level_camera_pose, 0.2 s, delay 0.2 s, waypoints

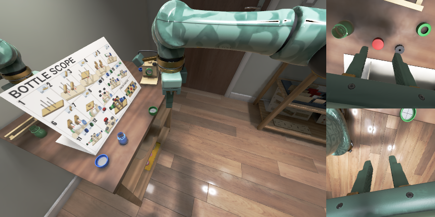R 18 287 299, 0 100 1, -6 -1 100, 31. L -472 362 351, 2 100 -3, 33 2 94, 46. Base. Head 3 48. Camera 1221, 0 74 67, 100 0 0
R505572325500600501494499600031 L382591338502600497533502594046 B500500500 E500500

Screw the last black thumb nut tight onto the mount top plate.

L388593345501600499531501595046
